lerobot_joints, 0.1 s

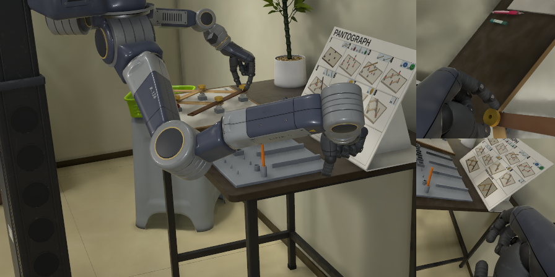R joints 87 59 -44 58 93 -109 -73, 359 -522 134, 6 30 -95, 70 67 26, 16, tips 18 25 107, 17 68 108, 6 43 74, -10 40 66, -22 39 60. L joints 51 80 -94 57 101 -46 -28, 641 334 70, 2 0 -100, -89 45 -1, 4, tips 1 -33 124, 28 -58 126, 7 -45 69, -10 -42 62, -22 -41 55. Torso joints 501. Base. Camera -366 -1539 629, 40 86 -33, 90 -44 -6
{"right_j1.pos": 86.7, "right_j2.pos": 59.4, "right_j3.pos": -43.6, "right_j4.pos": 58.2, "right_j5.pos": 93.2, "right_j6.pos": -109.4, "right_j7.pos": -73.2, "right_grip.pos": 16, "right_thumb_x.pos": 17.6, "right_thumb_y.pos": 25.0, "right_thumb_z.pos": 106.7, "right_index_x.pos": 17.3, "right_index_y.pos": 68.3, "right_index_z.pos": 108.3, "right_middle_x.pos": 5.7, "right_middle_y.pos": 43.2, "right_middle_z.pos": 74.3, "right_ring_x.pos": -9.8, "right_ring_y.pos": 39.8, "right_ring_z.pos": 65.6, "right_little_x.pos": -21.7, "right_little_y.pos": 38.6, "right_little_z.pos": 60.0, "left_j1.pos": 51.4, "left_j2.pos": 80.1, "left_j3.pos": -94.4, "left_j4.pos": 57.2, "left_j5.pos": 100.6, "left_j6.pos": -46.0, "left_j7.pos": -28.4, "left_grip.pos": 4, "left_thumb_x.pos": 1.3, "left_thumb_y.pos": -32.8, "left_thumb_z.pos": 124.4, "left_index_x.pos": 28.4, "left_index_y.pos": -57.7, "left_index_z.pos": 126.2, "left_middle_x.pos": 7.0, "left_middle_y.pos": -45.3, "left_middle_z.pos": 69.4, "left_ring_x.pos": -10.2, "left_ring_y.pos": -42.2, "left_ring_z.pos": 61.6, "left_little_x.pos": -21.5, "left_little_y.pos": -40.7, "left_little_z.pos": 55.4, "t1.pos": 501.3, "forward.pos": 0.0, "left.pos": 0.0, "turn_left.pos": 0.0}

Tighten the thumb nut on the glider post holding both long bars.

{"right_j1.pos": 86.7, "right_j2.pos": 59.4, "right_j3.pos": -43.6, "right_j4.pos": 58.2, "right_j5.pos": 93.2, "right_j6.pos": -109.4, "right_j7.pos": -73.2, "right_grip.pos": 17, "right_thumb_x.pos": 17.6, "right_thumb_y.pos": 24.9, "right_thumb_z.pos": 106.7, "right_index_x.pos": 17.3, "right_index_y.pos": 68.3, "right_index_z.pos": 108.2, "right_middle_x.pos": 5.7, "right_middle_y.pos": 43.2, "right_middle_z.pos": 74.4, "right_ring_x.pos": -9.9, "right_ring_y.pos": 39.7, "right_ring_z.pos": 64.9, "right_little_x.pos": -21.2, "right_little_y.pos": 39.3, "right_little_z.pos": 59.6, "left_j1.pos": 51.3, "left_j2.pos": 80.0, "left_j3.pos": -94.4, "left_j4.pos": 57.1, "left_j5.pos": 100.6, "left_j6.pos": -46.0, "left_j7.pos": -28.5, "left_grip.pos": 8, "left_thumb_x.pos": 0.6, "left_thumb_y.pos": -28.8, "left_thumb_z.pos": 124.4, "left_index_x.pos": 29.4, "left_index_y.pos": -61.6, "left_index_z.pos": 126.1, "left_middle_x.pos": 6.9, "left_middle_y.pos": -45.3, "left_middle_z.pos": 68.7, "left_ring_x.pos": -10.3, "left_ring_y.pos": -42.2, "left_ring_z.pos": 61.3, "left_little_x.pos": -21.5, "left_little_y.pos": -40.7, "left_little_z.pos": 54.9, "t1.pos": 501.3, "forward.pos": 0.0, "left.pos": 0.0, "turn_left.pos": 0.0}
